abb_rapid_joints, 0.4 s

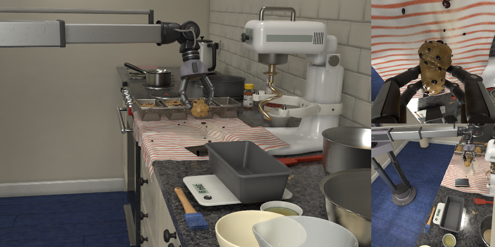R joints -56 270 292 -20 -87 14, 708 827 100, 31 -15 -94, 72 68 13, 38, tips 18 -25 147, 18 29 148, -18 27 148, -18 -27 148. Torso joints 911. Camera 1545 -499 426, -54 81 -24, 83 56 2
MoveAbsJ [-56.1,270.0,292.5,-20.1,-87.4,14.4], vmax, fine, tool0;
g_MoveTo 38.2;
Set_thumb [18.5,-25.5,147.5];
Set_index [18.4,28.7,148.1];
Set_middle [-18.4,27.0,147.8];
Set_ring [-18.4,-27.2,147.6];
Set_torso [911.5];

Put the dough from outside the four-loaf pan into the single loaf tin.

MoveAbsJ [-56.1,270.4,292.8,-20.0,-87.5,14.4], vmax, fine, tool0;
g_MoveTo 23.0;
Set_thumb [18.4,-20.9,146.5];
Set_index [18.4,21.9,146.7];
Set_middle [-18.4,22.2,146.4];
Set_ring [-18.4,-21.7,146.7];
Set_torso [958.8];
